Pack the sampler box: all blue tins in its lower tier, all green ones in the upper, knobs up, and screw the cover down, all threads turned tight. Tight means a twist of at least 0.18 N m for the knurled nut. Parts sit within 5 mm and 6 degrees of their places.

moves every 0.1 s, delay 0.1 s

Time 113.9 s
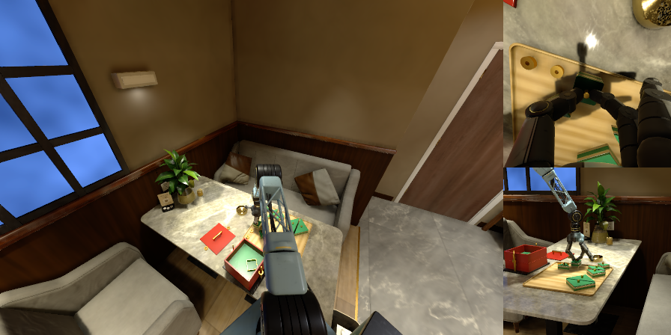C533 R513772477500600500525500597008t500482675i530604673m500513677r470607671e521610407

R499452485500497500500
R497449472500494500500r500495503e506442484
R497453458499491500500r500495503e507441480
R496462447499489500500
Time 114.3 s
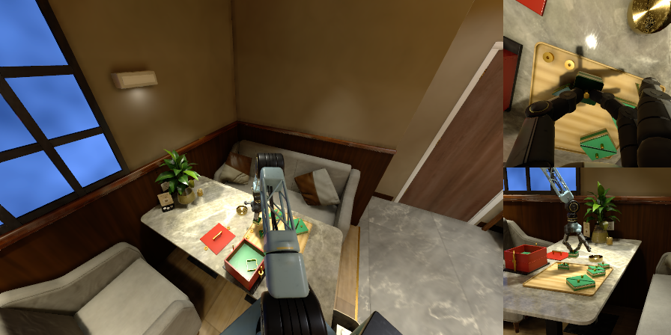C533 R513754471500600501521499598008t500482675i530603674m500513677r470603672e522591402

R493469442499488500500
R491473440499488500500
R492475440498488500500
R493477439498487500500
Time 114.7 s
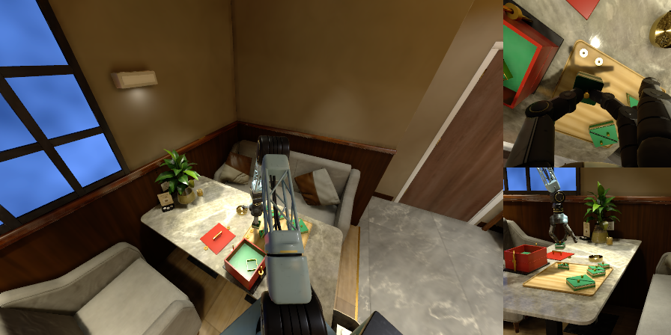C533 R510740448500600502505498600008t500482675i530603674m500513677r470600675e522569393

R493479438498487500500
R492481438499487500500
R493483439499487500500
R493487438499487500500
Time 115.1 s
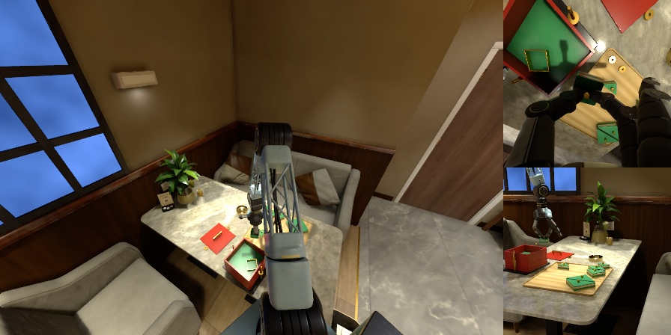C533 R507731423500600501486499599008t500482675i530603674m500513677r470600675e520553382

R492492437499486499500
R491502441499487499500
R490515450498489500500
R493526464498493500500
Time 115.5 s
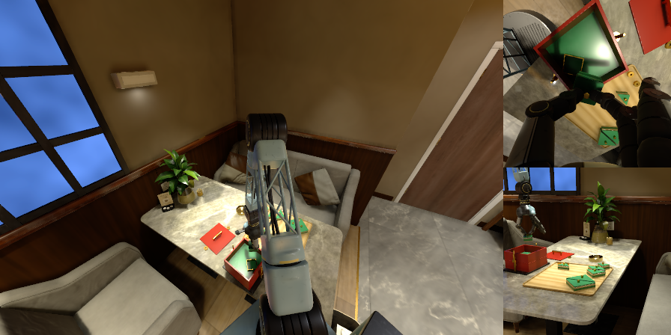C533 R505727400500600501469499595008t500482675i530603674m500513677r470600675e512545375

R497530480499496500500
R499525492
R500515498
R500507500
